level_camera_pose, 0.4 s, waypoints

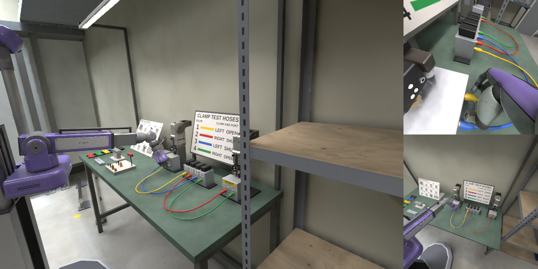R -263 539 1357, 17 91 38, 47 27 -84, 2, tips 12 31 105, 18 64 104, 7 32 70, -8 28 63, -17 31 56. Base. Camera 586, -1 24 97, 100 6 0
R434635589517591538547527416002t500500500i500500500m500500500r500500500l500500500 B500500500

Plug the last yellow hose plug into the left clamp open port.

R431621583525589538549522416015t504490501i499510501m500502510r499502513l500501511
